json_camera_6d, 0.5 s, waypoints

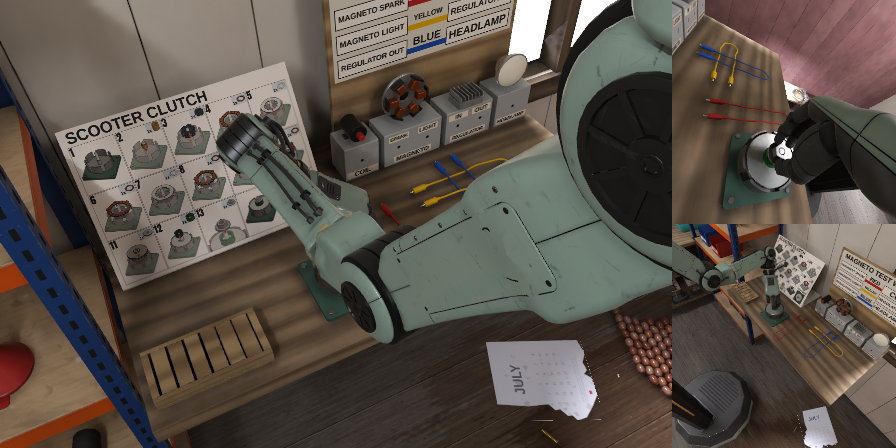R 13 30 1014, 6 68 73, 100 0 -9, 24, tips 13 35 147, 32 74 148, 8 81 149, -13 49 71. Camera 856, -6 -69 -72
{"arm": {"position": [0.013, 0.030, 1.014], "rotation": [0.060, -0.731, 0.679, 0.996, 0.002, -0.085], "gripper": 0.024, "thumb": [0.013, 0.035, 0.147], "index": [0.032, 0.074, 0.148], "middle": [0.008, 0.081, 0.149], "ring": [-0.013, 0.049, 0.071]}}

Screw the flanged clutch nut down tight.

{"arm": {"position": [0.013, 0.032, 1.016], "rotation": [0.025, -0.728, 0.686, 0.998, -0.022, -0.060], "gripper": 0.038, "thumb": [0.019, 0.028, 0.148], "index": [0.030, 0.084, 0.150], "middle": [0.007, 0.086, 0.150], "ring": [-0.013, 0.048, 0.080]}}
